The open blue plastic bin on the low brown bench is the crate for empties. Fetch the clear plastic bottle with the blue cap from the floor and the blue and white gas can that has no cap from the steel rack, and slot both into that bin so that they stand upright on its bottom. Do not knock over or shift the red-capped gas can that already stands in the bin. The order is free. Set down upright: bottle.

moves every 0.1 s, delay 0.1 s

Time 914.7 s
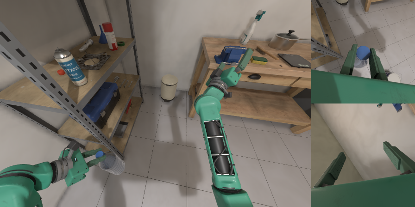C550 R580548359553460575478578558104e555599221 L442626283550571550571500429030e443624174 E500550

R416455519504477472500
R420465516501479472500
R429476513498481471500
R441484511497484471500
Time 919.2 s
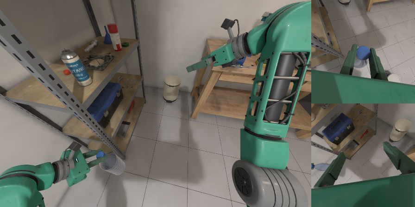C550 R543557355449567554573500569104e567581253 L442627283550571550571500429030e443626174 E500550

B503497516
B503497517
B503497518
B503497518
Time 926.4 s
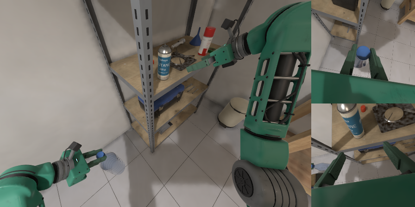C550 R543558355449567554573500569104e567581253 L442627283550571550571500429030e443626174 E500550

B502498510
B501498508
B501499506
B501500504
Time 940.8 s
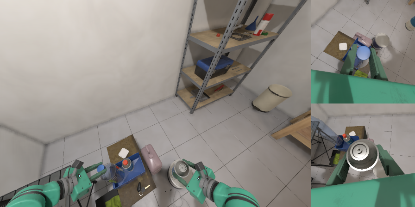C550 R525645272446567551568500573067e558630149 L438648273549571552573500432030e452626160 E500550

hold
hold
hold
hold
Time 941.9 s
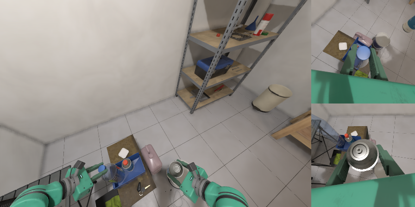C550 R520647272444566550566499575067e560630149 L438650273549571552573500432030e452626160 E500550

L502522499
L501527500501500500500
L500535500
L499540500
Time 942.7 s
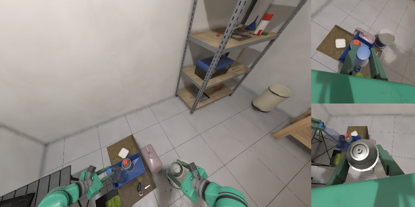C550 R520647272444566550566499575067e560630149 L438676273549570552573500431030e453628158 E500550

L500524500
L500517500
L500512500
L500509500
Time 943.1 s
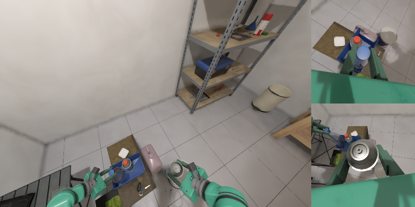C550 R520647272444566550566499575067e560630149 L438685273549570552573500431030e453629158 E500550

hold
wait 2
L500500500500500500500
hold
L500500500
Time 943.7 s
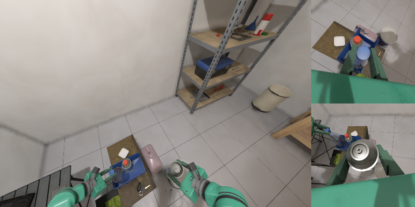C550 R520647272444566550566499575067e560630149 L438685274549570552573500432030e453629158 E500550

hold
L500500500
hold
hold
hold
L500500500500500500522
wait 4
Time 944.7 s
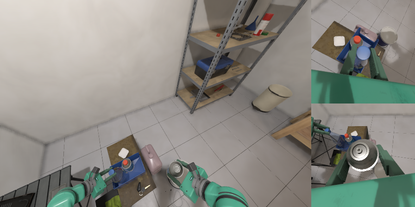C550 R520647272444566550566499575067e560630149 L438685274549570552573500432030e453629159 E500550

hold
hold
hold
hold
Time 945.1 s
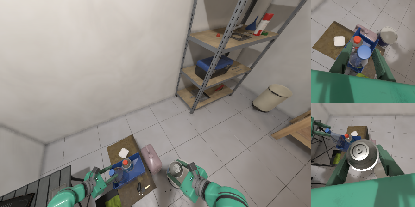C550 R520647272444566550566499575067e560630149 L438685274549570552573500432053e453629159 E500550

R493504501500499500500 L498497497
R482510503499498500500 L494494492
R468518505499496501500 L488486485
R457524508500495501500 L482478481
R451528508500495500500 L476471480
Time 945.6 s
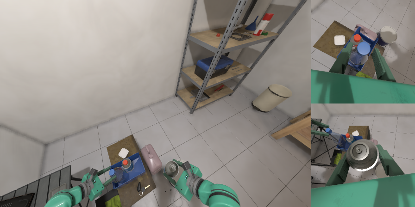C550 R514651273443567548564500577067e562631152 L436683270549570552573500432053e455629158 E500550

R448529508500495500500 L471467479
R448529508500495500500 L467467480
R449529508500494501500 L464467482
R449529508500494501500 L463468483
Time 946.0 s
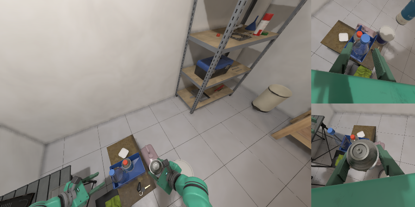C550 R494662276440567544559500581067e566635161 L425671262548570552573500432053e459627160 E500550

R449529508500494500500 L463468483
R451532509500495500500 L466471485
R454536511500496500500 L471475487
R463535511 L482484492
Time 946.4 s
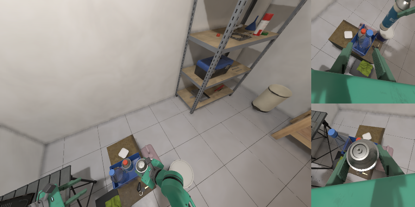C550 R474674279436567539552500585067e562637174 L411658255548570552573500432053e457626169 E500550

R473531510500499500500 L492493496
R482525508
R489520507
R494511505
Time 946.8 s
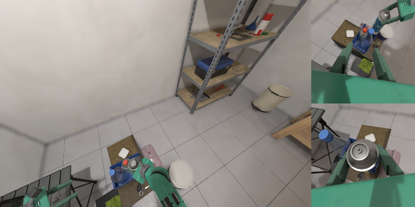C550 R462687283435567537550501586067e557638183 L406654253549570552573500432053e455625171 E500550

R497505502
hold
hold
hold
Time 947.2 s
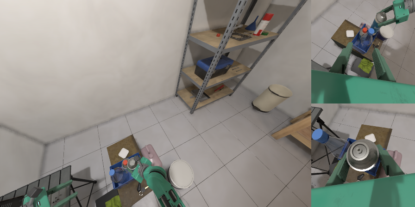C550 R460690284435567537551501586067e556638184 L406654253549570552573500432053e455625171 E500550

R499506501
R498513501501500500500
R498522501
R499528500
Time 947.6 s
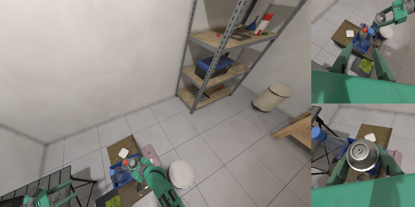C550 R460693284435567537550500586067e555638185 L406654253549570552573500432053e455625171 E500550

R500536500
R501541500
R501543500
R501543500
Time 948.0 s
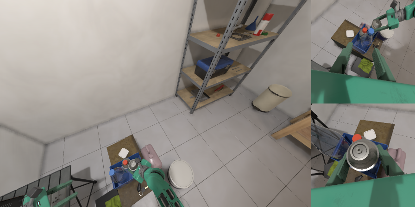C550 R459706285435566538550500586067e554638187 L406654253549570552573500432053e455625171 E500550

R500539500
R500532500
R500524500
R501518500
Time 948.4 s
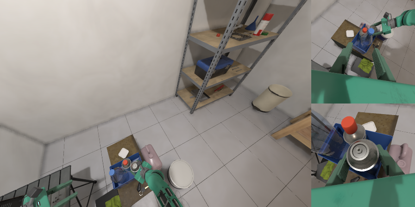C550 R459721285435566538550500586067e550638192 L406654253549570552573500432053e455625171 E500550

R501512500
R501509500
hold
hold
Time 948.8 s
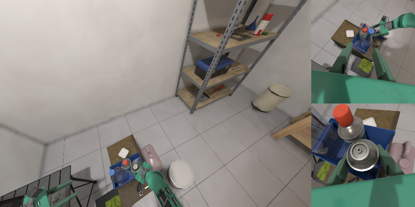C550 R459726285436566538551500586067e548637195 L406654253549570552573500432053e455625171 E500550

R501505498
hold
hold
R500500500500500500500
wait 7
R500500500500500500514
hold
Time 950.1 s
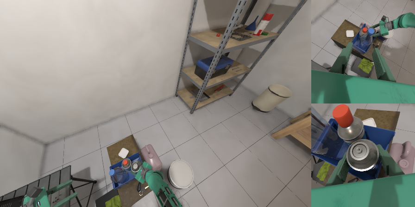C550 R459726285435566538551500586066e548637195 L406654253549570552573500432053e455625171 E500550

hold
hold
hold
hold
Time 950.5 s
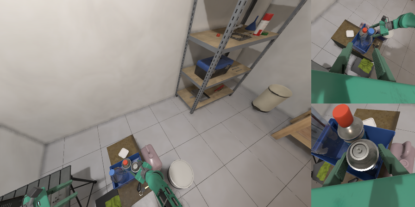C550 R459726285435566538551500586080e548637195 L406654253549570552573500432053e455625171 E500550

R501499499
R506497495
R513492491
R520485487
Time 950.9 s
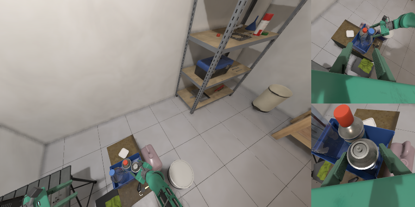C550 R461725284435566538551500586081e549637193 L406654253549570552573500432053e455625171 E500550

R525477485
R529467483
R531460482500499500500
R530455482
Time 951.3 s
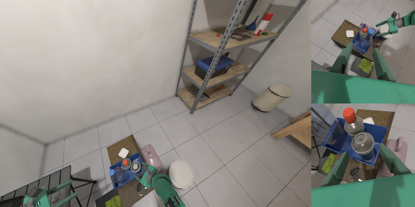C550 R471715278436566538551500586081e558639182 L406654253549570552573500432053e455625171 E500550

R529453483
R528452484
R527455485
R523461487
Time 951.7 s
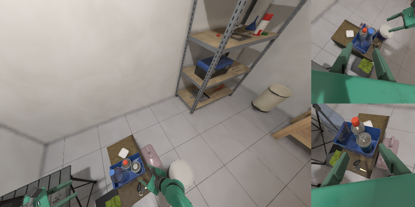C550 R483696271435566538550500587081e566637167 L406654253549570552573500432053e455625171 E500550

R518470490
R509483495
R503494498
hold
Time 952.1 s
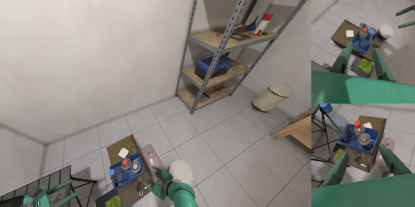C550 R489686268435566538550500587081e568634158 L406654253549570552573500432053e455625172 E500550

hold
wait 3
R499501500
hold
hold
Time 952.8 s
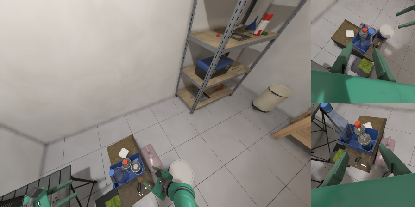C550 R489686268435566538550500587081e569634158 L406654253549570552573500432053e455625171 E500550

hold
hold
hold
hold
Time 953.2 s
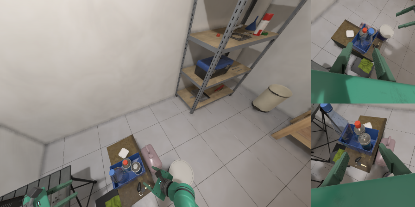C550 R488687268435566538550500587081e569634158 L406654253549570552573500432053e455625171 E500550

hold
hold
hold
hold
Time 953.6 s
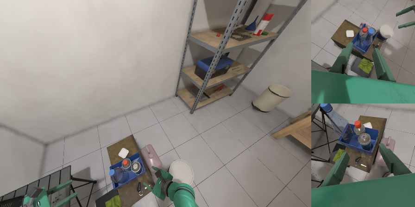C550 R488687268435566538550500587081e569634158 L406654253549570552573500432053e455625171 E500550

done
